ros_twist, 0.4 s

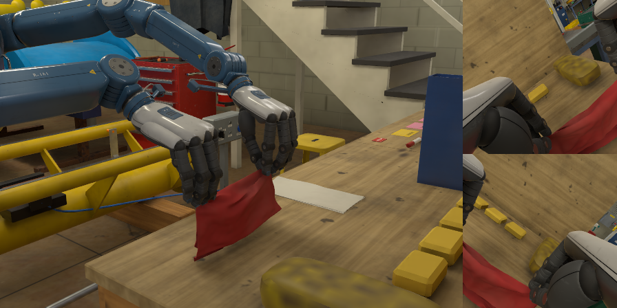R 723 -509 1018, 23 -8 -97, 78 -59 24, 0, tips 21 57 176, 30 72 179, 5 70 177, -17 70 173, -39 73 155. L 875 -353 1013, 9 -21 -97, -60 77 -22, 0, tips 21 -51 175, 30 -68 177, 5 -66 177, -18 -70 172, -40 -73 155. Camera 681 -1381 1345, 10 96 -28, 99 -11 -1

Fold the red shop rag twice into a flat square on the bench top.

right_twist: {linear: {x: -0.001, y: -0.109, z: 0.036}, angular: {x: -0.08, y: -0.13, z: 0.01}}
right_gripper: {position: 0.000}
right_thumb: {thumb_x: 0.000, thumb_y: 0.000, thumb_z: 0.000}
right_index: {index_x: 0.000, index_y: 0.000, index_z: 0.000}
right_middle: {middle_x: 0.000, middle_y: 0.000, middle_z: 0.000}
right_ring: {ring_x: 0.000, ring_y: 0.000, ring_z: 0.000}
right_little: {little_x: 0.000, little_y: 0.000, little_z: 0.000}
left_twist: {linear: {x: -0.001, y: -0.108, z: 0.034}, angular: {x: -0.12, y: -0.10, z: 0.01}}
left_gripper: {position: 0.000}
left_thumb: {thumb_x: 0.000, thumb_y: 0.000, thumb_z: 0.000}
left_index: {index_x: 0.000, index_y: 0.000, index_z: 0.000}
left_middle: {middle_x: 0.000, middle_y: 0.000, middle_z: 0.000}
left_ring: {ring_x: 0.000, ring_y: 0.000, ring_z: 0.000}
left_little: {little_x: 0.000, little_y: 0.000, little_z: 0.000}
